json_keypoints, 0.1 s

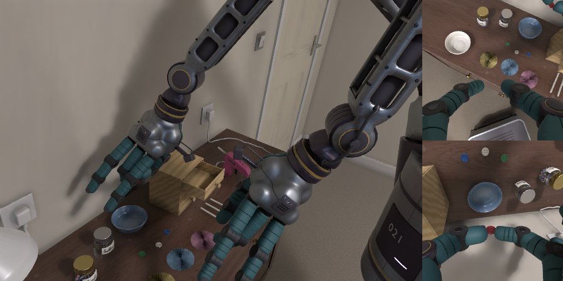R 823 -308 183, 36 -4 -93, 66 72 22, 10, tips 0 -24 208, 37 134 228, 0 15 211, -37 132 228. L 629 -47 247, 51 -21 -83, -32 -95 4, 32, tips 0 31 232, 37 -162 209, 0 -29 235, -37 -162 209. Camera 822 487 799, -22 -83 -51, -98 19 10
{"right": {"points": [779.8, -303.3, 295.2, 812.6, -319.1, 179.8, 832.6, -297.2, 186.5], "thumb": [0.0, -23.5, 207.9], "index": [36.8, 134.5, 228.0], "middle": [0.0, 15.2, 211.0], "ring": [-36.8, 131.8, 228.5]}, "left": {"points": [567.5, -21.4, 346.5, 620.7, -71.1, 247.7, 637.3, -22.1, 245.5], "thumb": [0.0, 31.2, 232.1], "index": [36.8, -161.5, 209.1], "middle": [0.0, -28.8, 234.6], "ring": [-36.8, -161.5, 209.1]}}

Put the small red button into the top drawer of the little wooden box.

{"right": {"points": [733.2, -316.8, 311.3, 765.7, -328.2, 195.9, 779.7, -314.6, 200.2], "thumb": [0.0, -21.4, 206.7], "index": [36.9, 134.1, 228.2], "middle": [0.0, 11.2, 208.5], "ring": [-36.9, 132.3, 228.2]}, "left": {"points": [567.3, -21.3, 346.6, 620.7, -71.0, 247.9, 637.2, -22.3, 245.7], "thumb": [0.0, 31.3, 232.1], "index": [36.9, -165.2, 205.6], "middle": [0.0, -28.4, 235.0], "ring": [-36.9, -165.2, 205.6]}}
